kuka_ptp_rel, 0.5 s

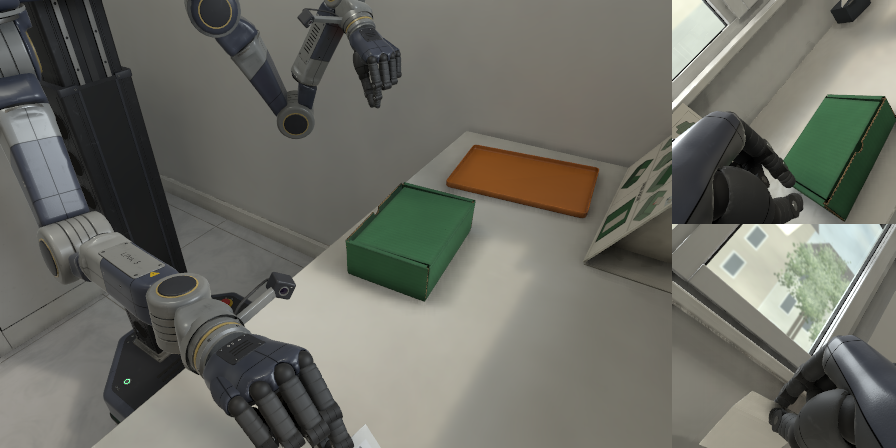R joints 16 39 -12 58 -90 -5 97, 775 -314 193, 85 -17 -50, 49 -9 87, 0, tips 15 45 122, 17 54 124, 7 45 62, -10 43 56, -22 42 51. L joints 55 34 -18 119 61 -107 -24, 423 291 231, 22 -13 -97, -84 48 -26, 0, tips 15 -36 125, 16 -57 125, 7 -43 74, -10 -40 66, -21 -39 60. Torso joints 531. Base. Camera 906 -472 565, -50 65 -57, 81 59 -4

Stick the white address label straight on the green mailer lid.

R: PTP_REL {A1 -0.71, A2 -0.38, A3 1.15, A4 0.80, A5 3.07, A6 0.23, A7 -3.97}
L: PTP_REL {A1 0.44, A2 -0.14, A3 0.35, A4 -0.02, A5 0.49, A6 -0.21, A7 -0.38}
L: GRIP(0.5)
SET_base({forward -9.2, left 12.0, turn_left 0.00})
